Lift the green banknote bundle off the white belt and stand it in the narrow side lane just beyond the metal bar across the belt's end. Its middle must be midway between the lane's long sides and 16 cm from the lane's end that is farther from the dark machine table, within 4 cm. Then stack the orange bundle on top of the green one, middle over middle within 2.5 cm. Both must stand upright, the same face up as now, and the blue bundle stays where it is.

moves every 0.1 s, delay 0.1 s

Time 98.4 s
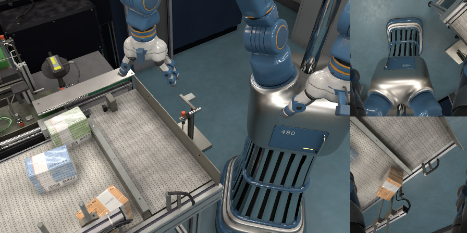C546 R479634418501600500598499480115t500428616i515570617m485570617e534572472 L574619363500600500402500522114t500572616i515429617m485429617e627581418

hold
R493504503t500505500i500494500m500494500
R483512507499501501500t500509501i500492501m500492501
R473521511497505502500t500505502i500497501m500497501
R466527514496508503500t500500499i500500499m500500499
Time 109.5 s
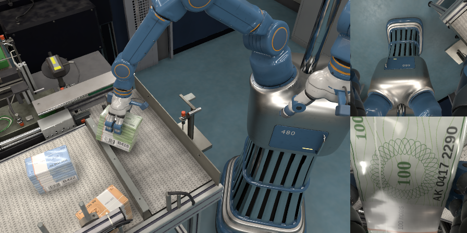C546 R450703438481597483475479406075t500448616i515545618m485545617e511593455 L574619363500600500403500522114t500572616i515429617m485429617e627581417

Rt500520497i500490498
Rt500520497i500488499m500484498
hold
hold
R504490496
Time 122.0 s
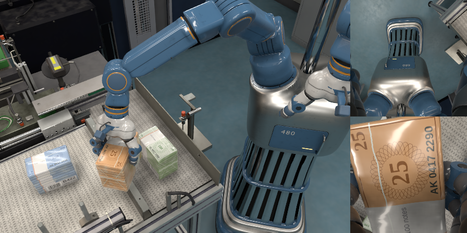C546 R460672384491593465405502531074t500445616i514539617m484545617e531593429 L573620362500600500403500522114t500572616i515429617m485429617e627581417

R516493519500482500500
R516493519500482499500
R516493518500482499500
R516493519500482500500i502487498m502484498
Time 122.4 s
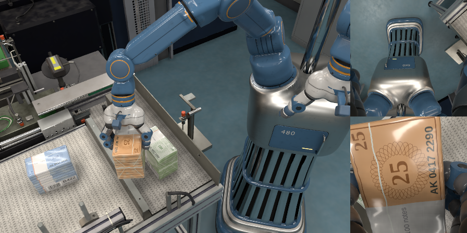C546 R466671392499593464400502507074t500445616i514539617m484545617e530587436 L573620363500600500403500522114t500572616i515429617m485429617e627581417

R517494519500482500500
R516494518500482499500
R516494518501482499500
R516494520501483500500
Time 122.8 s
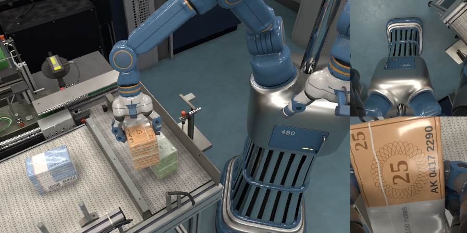C546 R473670401511593466403502476074t500445616i515539617m484545618e530583443 L573620362500600500403500522114t500572616i515429617m485429617e627581417

R519494523500485500500
R521496526500488499500e505489517
R519501524500493499500
R515505518
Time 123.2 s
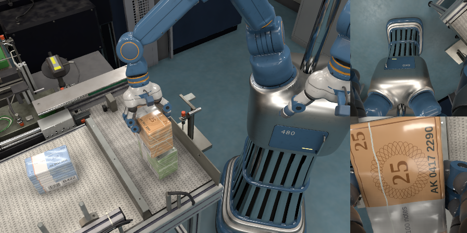C546 R481670410516593467408502462074t500445616i515539618m484545618e532578451 L574619363500600500403500522114t500572616i515429617m485429617e627581417

R508503509
R503498503501500500500
hold
R500497501
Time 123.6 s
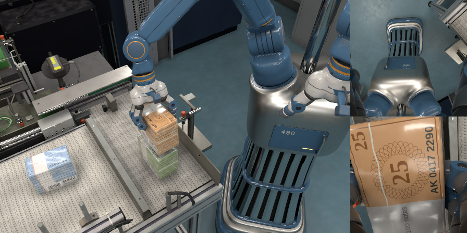C546 R483671412516593468408502461074t500445616i515539618m484545618e533577453 L573620362500600500403500522114t500572616i515429617m485429617e627581417

R500498501
R500503501
R500508502
R500509502
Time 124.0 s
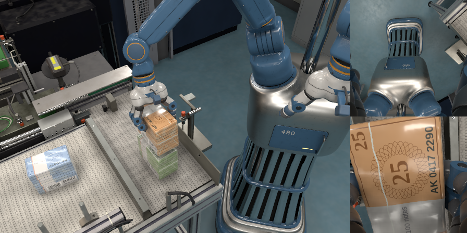C546 R483675413516593468408503462074t500445616i515539618m484545618e532578451 L573620363500600500403500522114t500572616i515429617m485429617e627581418

R500507501
R501505501
R501503502
hold
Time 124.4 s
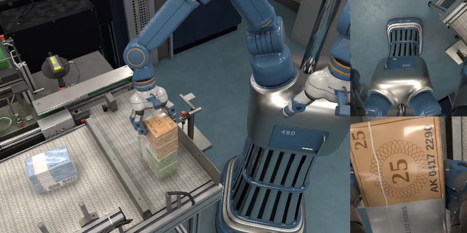C546 R483677413515593468408502462074t500445616i516538618m485545618e531579450 L574619363500600500403500522114t500572616i515429617m485429617e627581417

R500501501
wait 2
R501503500t500513500i500491497m501488498
R501502500t500504501i500497500m500496500
R501501500t500499500i500501500m500501500
Rt500499500i500501500m500501500
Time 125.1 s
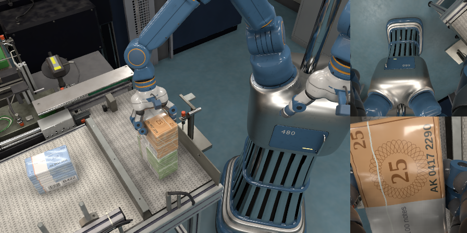C546 R483677413515593468408502462076t500444616i516539617m486545617e531579450 L574619363500600500403500522114t500572616i515429617m485429617e627581417

R500500500t500499500i500502500m500502500
R500498500t500498500i500502500m500502500
R500489499t500495500i500507500m500507500
R500479499t500489500i499517500m499514500
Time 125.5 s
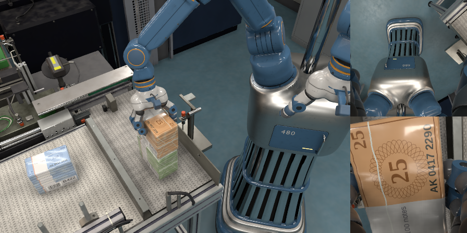C546 R483677412516593468408503462080t500441616i516541617m486547618e531579451 L574619363500600500403500522114t500572616i515429617m485429617e627581418

R501469500t500488500i499523500m499516500
R502461501t500492500
R505457504
R508456507t500501500
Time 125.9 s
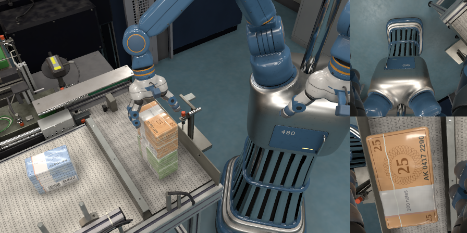C546 R483662413516593468408502462110t500429616i515562618m485563618e535573461 L574619363500600500403500522114t500572616i515429617m485429617e627581417

R512458509t500501499
R514463510t500502500
R511470509t500503500
R508478506t500503500
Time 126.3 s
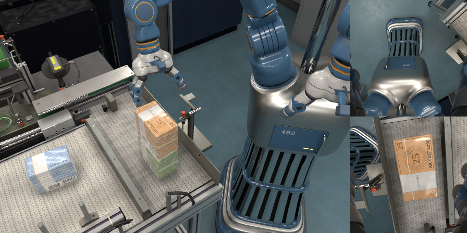C546 R489643417516593468408502462110t500432616i515565618m485564618e537570480 L574619363500600500403500522114t500572616i515429617m485429617e627581417

R504488503
hold
hold
hold
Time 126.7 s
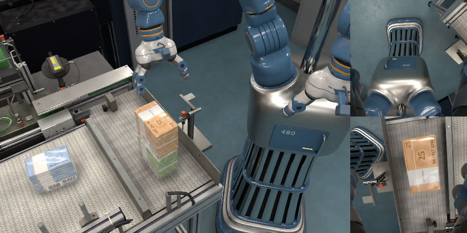C546 R490640418516593468408503462108t500434616i515565618m485564618e537571484 L574619363500600500403500522114t500572616i515429617m485429617e627581417

hold
hold
R500500500
hold
hold
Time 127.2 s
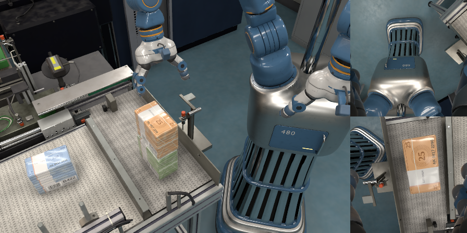C546 R490640418516593468408503462108t500434616i515565618m485564618e537571484 L574619363500600500403500522114t500572616i515429617m485429617e627581418

hold
hold
hold
R500500500
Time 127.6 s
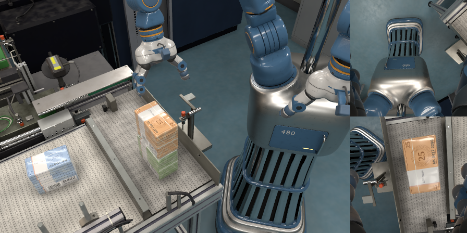C546 R490640418516593468408503462108t500434616i515565618m485564618e537571484 L574619363500600500403500522114t500572616i515429617m485429617e627581418

hold
hold
hold
hold
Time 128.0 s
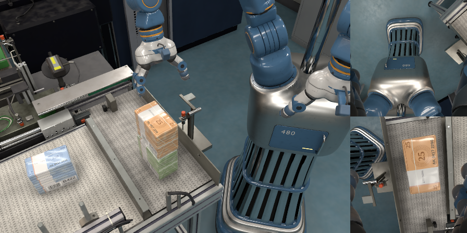C546 R490640418516593468408503462108t500434616i515565618m485564618e537571484 L574619363500600500403500522114t500572616i515429617m485429617e627581418

done
